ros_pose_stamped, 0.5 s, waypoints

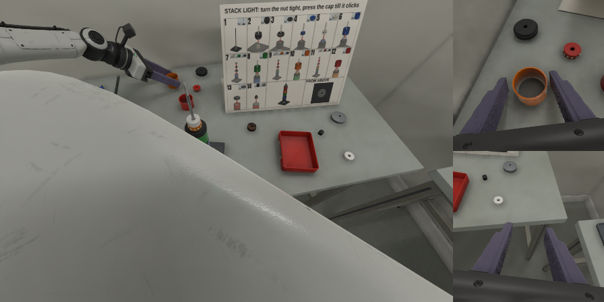R 450 -292 167, 60 38 -70, 53 -85 0, 50. L 481 549 27, 66 -25 -71, -35 -94 0, 66. Base. Head 35 60. Camera 124 38 473, 41 29 -87, 57 -82 0
right_pose: {position: {x: 0.4501, y: -0.2917, z: 0.1668}, orientation: {x: -0.887, y: -0.253, z: -0.371, w: 0.107}}
right_gripper: {position: 0.0504}
left_pose: {position: {x: 0.4808, y: 0.5486, z: 0.0271}, orientation: {x: 0.910, y: -0.163, z: 0.376, w: 0.068}}
left_gripper: {position: 0.0656}
base: {forward: 0.0000, left: 0.0000, turn_left: 0.000}
head: {pan: 0.612, tilt: 1.049}

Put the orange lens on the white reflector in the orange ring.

left_pose: {position: {x: 0.4807, y: 0.5485, z: 0.0273}, orientation: {x: 0.910, y: -0.164, z: 0.376, w: 0.068}}
left_gripper: {position: 0.0580}
